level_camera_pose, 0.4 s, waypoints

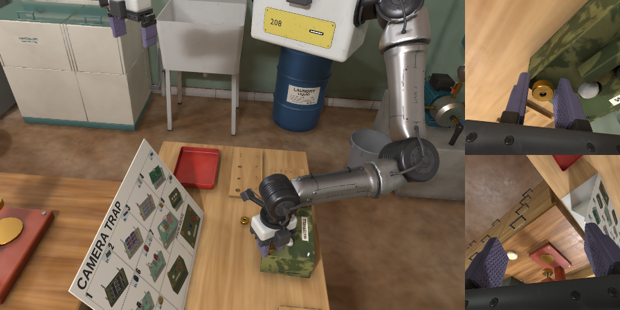R -233 331 872, 0 100 0, 84 0 -55, 94. L 122 711 531, 0 100 0, 89 0 45, 32. Base. Camera 803, 3 63 78, 100 -4 0
R442583468500600500584500445094 L531678383500600500589500545032 B500500500

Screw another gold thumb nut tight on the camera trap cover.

R442582468 L531678383500600500555500583000
